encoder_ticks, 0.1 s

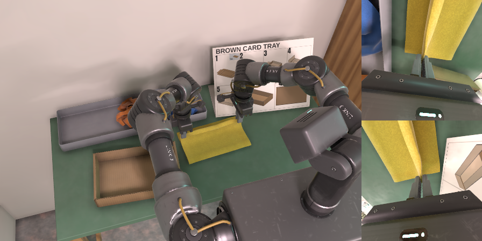R joints 93 -1 -128 56 -60 24 -120, 624 -103 59, -4 0 -100, 100 4 -4, 6. L joints 93 6 -123 64 -62 18 -118, 613 140 59, -4 0 -100, -100 -3 4, 6. Torso joints 803. Base. Camera -175 339 1203, 59 -14 -79, -26 -96 -2
3105,2038,597,2690,1365,2321,684,6,3103,2120,651,2774,1338,2252,710,6,803,0,0,2048

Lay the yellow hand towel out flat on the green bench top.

3104,2037,595,2686,1366,2323,682,7,3102,2118,649,2768,1338,2255,708,7,803,0,0,2048
